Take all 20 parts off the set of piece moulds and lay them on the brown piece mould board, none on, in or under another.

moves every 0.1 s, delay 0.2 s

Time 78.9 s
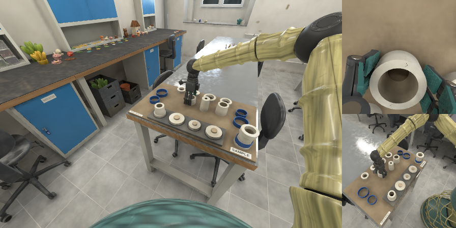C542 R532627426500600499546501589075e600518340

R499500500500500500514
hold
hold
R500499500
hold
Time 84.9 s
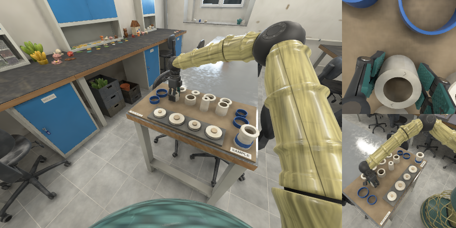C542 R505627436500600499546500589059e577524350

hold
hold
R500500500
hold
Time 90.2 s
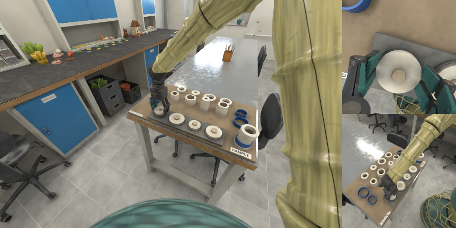C542 R485617394500600500588500453071e549485324

R521510541e513523521
R519516536e511523521
R514518526
R508517516
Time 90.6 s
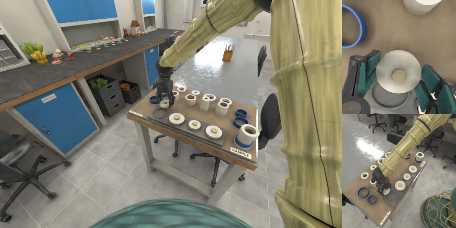C542 R493619410500600499588499453071e554494333

R503514507
R501509502
R500504500
hold
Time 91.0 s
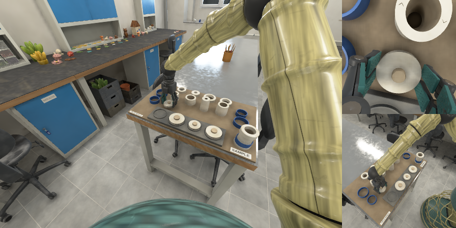C542 R496627416500600499588499453071e554499337

hold
R500500499500500500514
hold
hold
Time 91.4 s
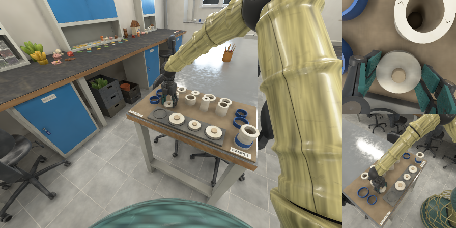C542 R496627416500600500588500453071e554499337

hold
R500498500
R500488500
R500477497
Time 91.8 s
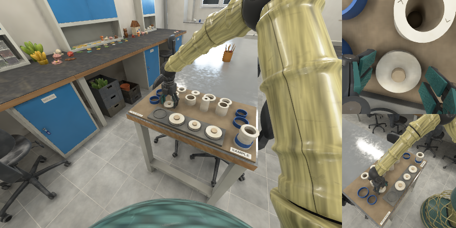C542 R497627416500600499588499453085e554499337

R503472489
R506474479e513478481
R510480467e517474476
R513487457500500500521e517472472
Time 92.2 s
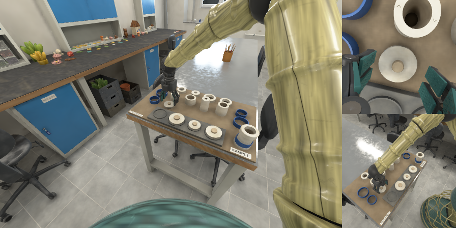C542 R498618413500600500588500453085e557491330

R515494451
R515500450
R513505455
R511507462e509487484
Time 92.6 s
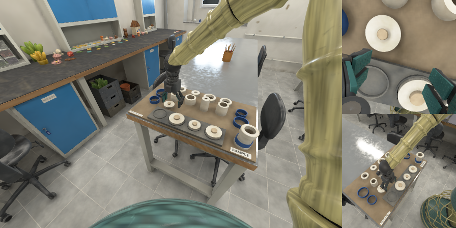C542 R503613394500600501588500453106e563479318

R509508472
R506508482
R502505492
hold
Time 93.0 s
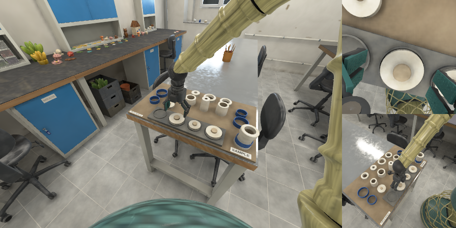C542 R508616379500600501588500453106e565475312

hold
R500500500
R500502500
R500510499
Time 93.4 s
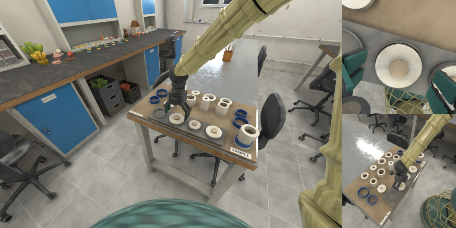C542 R508617378500600500588500453106e565475312

R500518499
R500518500
R500512500
R500506500
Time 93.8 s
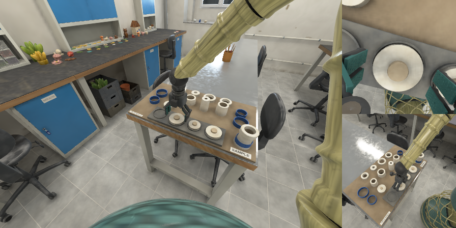C542 R508622378500600500588500453106e562477315

hold
hold
R499499500500500500471
hold
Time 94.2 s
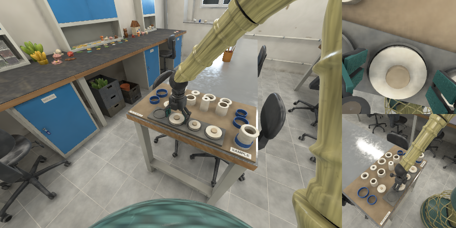C542 R508625378500600500588500453106e562478316

R500500500
hold
hold
hold
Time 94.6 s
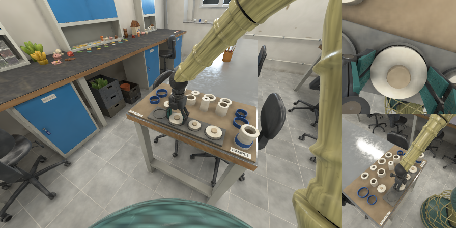C542 R508624378500600500588500453087e562478316

R500493500
R501484502
R506479510e515497495
R511481521
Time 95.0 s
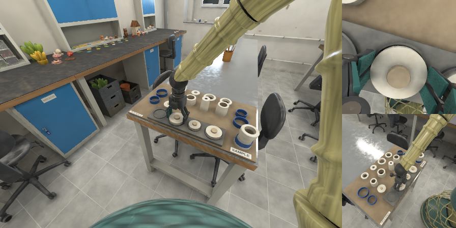C542 R508621378500600500589500453087e563476314

R517490533
R521500542
R522510542e513522523
R520517538e510524523
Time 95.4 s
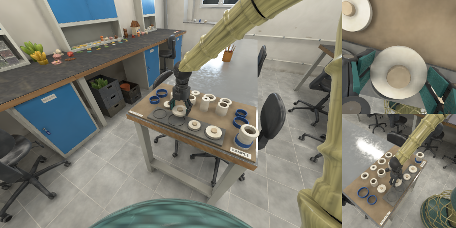C542 R517617394500600499588500453087e570480318

R514521526
R507520514
R502515506
R500511501
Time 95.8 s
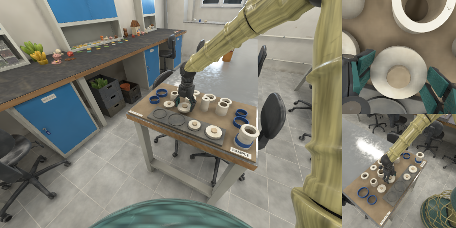C542 R522626404500600499588500453087e573489327

hold
R500501500
hold
hold
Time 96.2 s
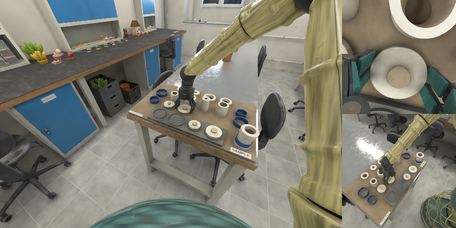C542 R522628404500600500588500453087e572490328

R500500499500500500514
hold
hold
hold
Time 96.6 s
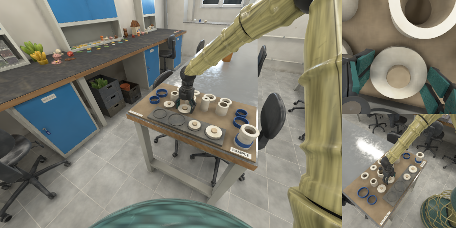C542 R522628404500600500588500453102e572490328

R499498500
R499489500
R500479498
R503475488e510485484
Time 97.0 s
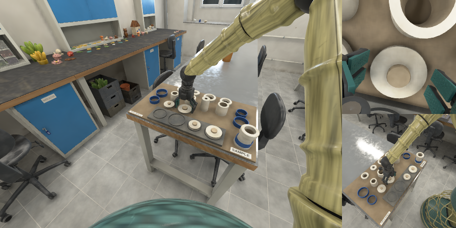C542 R522626404500600500588500453101e572490327

R506477477
R509481466
R511485456500500500481
R512489451e515477468
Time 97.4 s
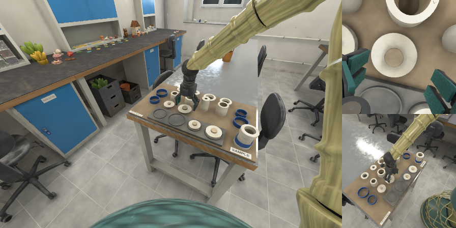C542 R525616393500600500588500453101e576481318

R513493452
R512498456
R510501462
R507503472
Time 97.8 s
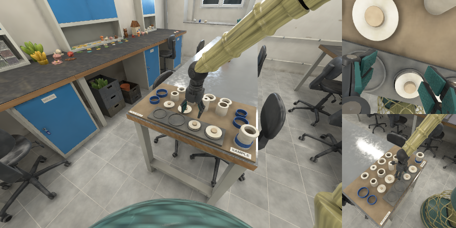C542 R530614375500600501588501453082e581472304

R504504482
R502503491e505501499
Re505502501
R500500500
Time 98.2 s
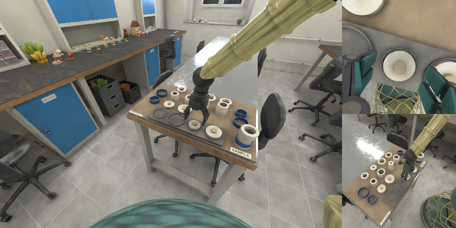C542 R532615366500600501589500453082e583469300

hold
R499502500
R500511500
R500519500
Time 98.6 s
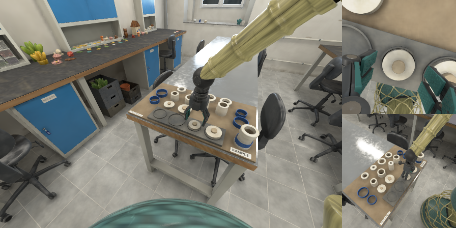C542 R532616366500600500589500453082e583469300

R500519500
R500514500
R500507499
hold
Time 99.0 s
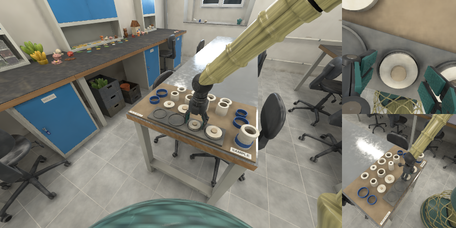C542 R532623366500600500589500453082e580472305

hold
R500499500500500500471
hold
hold
hold
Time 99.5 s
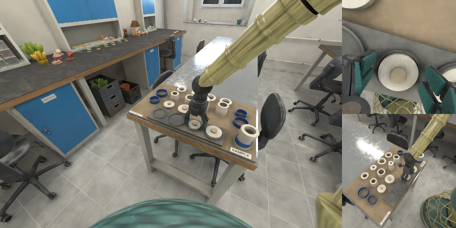C542 R532623366500600500589500453078e579472305

hold
hold
R500493500
R501487502
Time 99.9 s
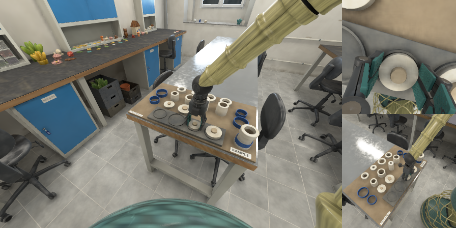C542 R532623366500600500589500453063e579472305

R505484510
R510486520
R517491532e519511508
R521499539e519517516
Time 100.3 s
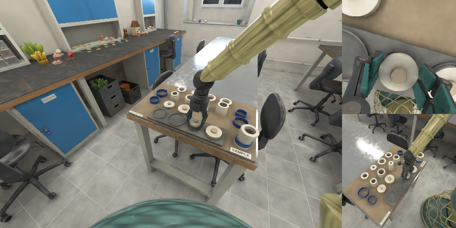C542 R536617372500600500589500454063e583471303

R521508539
R517515533
R511518522
R506518512
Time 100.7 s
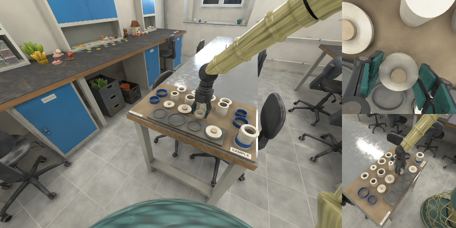C542 R543620386500600499589500453063e589479311

R502514504
R500509500
R499505499
hold
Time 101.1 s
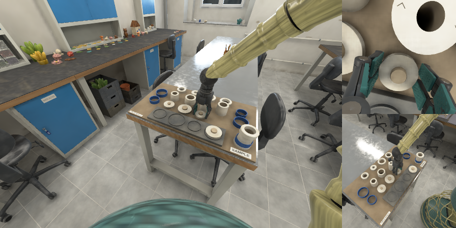C542 R545626390500600500589500453063e588483316

R500500500
hold
R500499500500500500514
hold
hold
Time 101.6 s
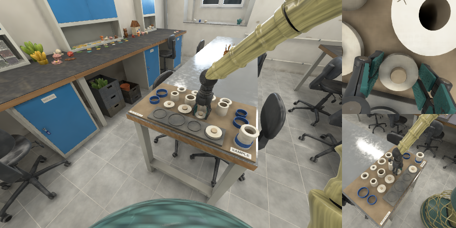C542 R545627390500600500589500453063e588483316

hold
R500498499
R500489499e506497494
R500478498
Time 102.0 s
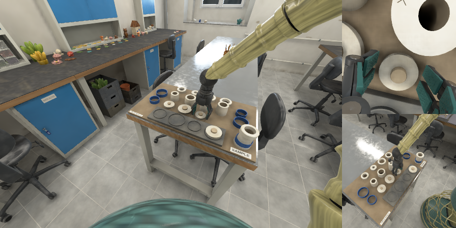C542 R545626390500600500589500453077e588483316

R502473491
R505474481
R508480469e513483470
R512486459499500500521e516483467
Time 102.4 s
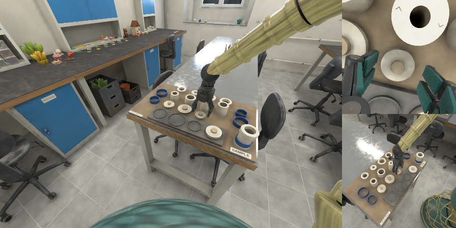C542 R546617387500600500589500453077e592477308

R514494454e514484467
R513500453e511486469
R511504457e509489474
R510506464
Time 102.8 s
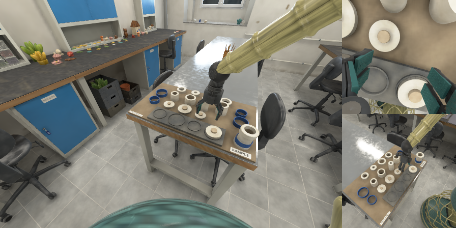C542 R552613366500600500589500454098e598470293

R508508474
R505508484
R502505493
R500501498
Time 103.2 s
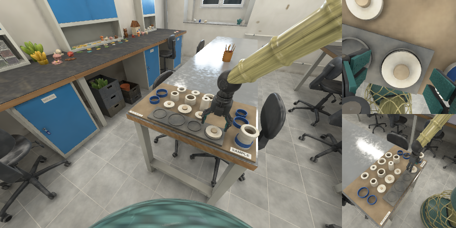C542 R555615355500600500589500453098e599467287

hold
hold
R500510500
R500519499
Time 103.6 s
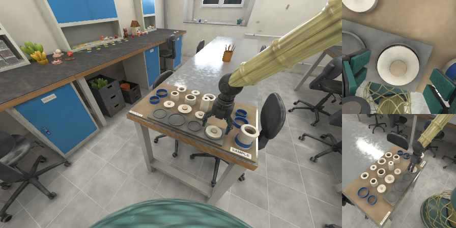C542 R555616354500600500589500453098e599467287

R500519499e495505514
R499513500e497504510
Re498502505
hold
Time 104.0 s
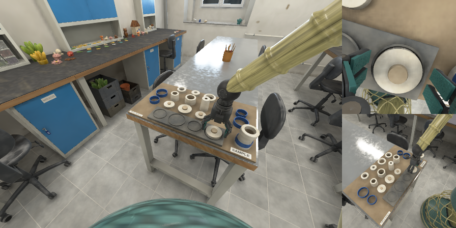C542 R555624354500600499589500454098e596469293

R500500500
R500500499500500500471
hold
hold
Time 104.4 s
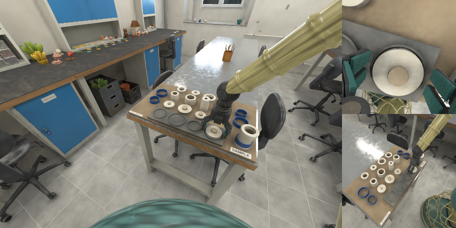C542 R556624353500600499589500454098e596469293

hold
hold
hold
hold
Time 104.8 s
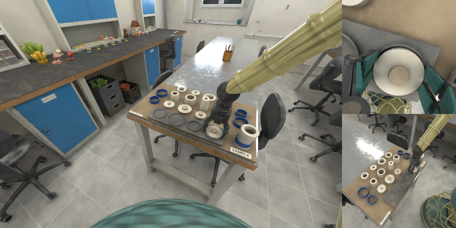C542 R555623353500600499589500453079e596469293

hold
R500493501
R502486504
R507484512
R512488523e516506500
R518495536e517513511
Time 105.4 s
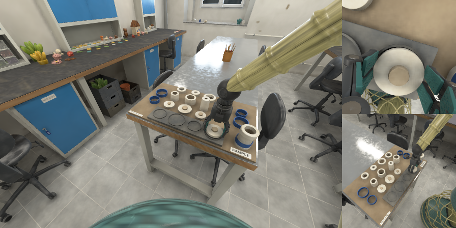C542 R556620355500600500589500453079e599469290

R522501543e516517518
R522507541e512518522
R518512534e507517521
R511515521e501513518
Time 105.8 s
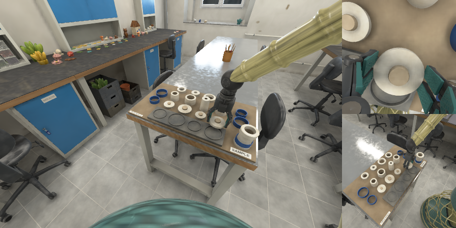C542 R565619372500600499589500453079e606476297

R504516509e497508513
R501514502e496504510
R499510500e497503507
R499505500
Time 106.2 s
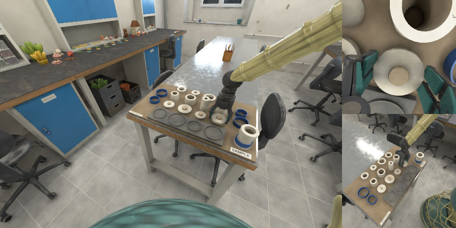C542 R569625378500600499589500453079e606481304

hold
hold
hold
R500500500500500500514
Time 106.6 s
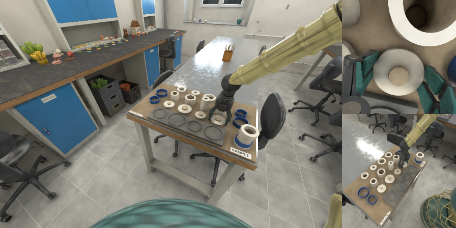C542 R569627379500600499589500453079e606481305

hold
hold
hold
R500493500
